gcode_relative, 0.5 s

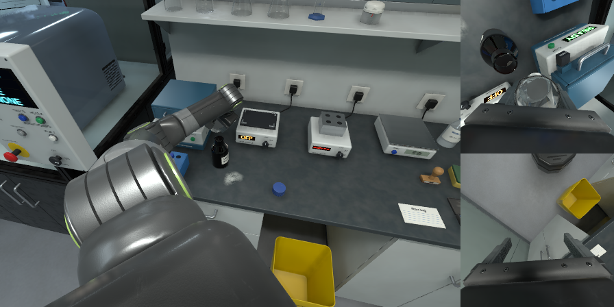R 641 -234 219, 0 0 -100, 0 100 0, 110. L 447 710 161, 3 53 -85, -36 79 49, 68. Camera 101 71 738, 38 58 -72, 84 -54 0

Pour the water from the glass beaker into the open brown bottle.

T2 G91 G1 X-2.8 Y-6.2 Z1.1 A8.6 B-4.0 C-0.3 S58.3
